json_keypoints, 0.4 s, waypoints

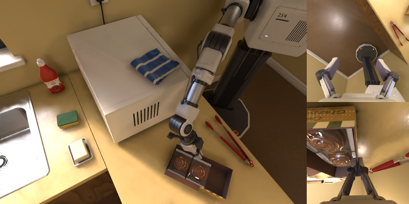R 729 -268 48, 9 52 -85, -98 18 0, 0. L 564 248 400, 0 0 -100, 0 -100 0, 96. Camera 1034 -419 844, -54 -12 -84, -27 96 4
{"right": {"points": [718.1, -330.5, 149.8, 738.8, -270.1, 47.7, 718.9, -266.5, 47.8]}, "left": {"points": [564.0, 247.7, 520.3, 563.8, 189.7, 400.2, 563.8, 305.7, 400.3]}}

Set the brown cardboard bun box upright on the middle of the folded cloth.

{"right": {"points": [718.1, -330.4, 159.9, 738.6, -270.1, 57.7, 718.9, -266.5, 57.8]}, "left": {"points": [564.3, 247.5, 520.0, 564.2, 189.5, 400.0, 564.2, 305.5, 400.0]}}
